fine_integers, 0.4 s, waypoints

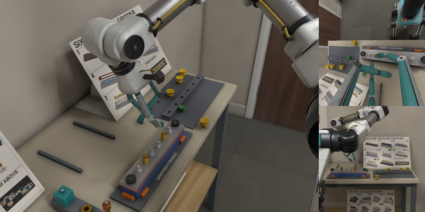R 472 -202 138, -24 -37 -90, 44 78 -44, 52, tips 0 53 154, 19 11 199, -19 11 199. Base. Camera 149 382 659, 39 -71 -59, -88 -47 -2
47199,-20164,13806,-7571,-28350,6500,5217,0,5330,15405,1934,1063,19928,-1938,1060,19938,0,0,0

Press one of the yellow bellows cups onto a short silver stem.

46559,-21640,13473,-9044,-27910,5930,2515,0,-1844,19798,2079,1185,19930,-2083,1182,19940,11,4,-1
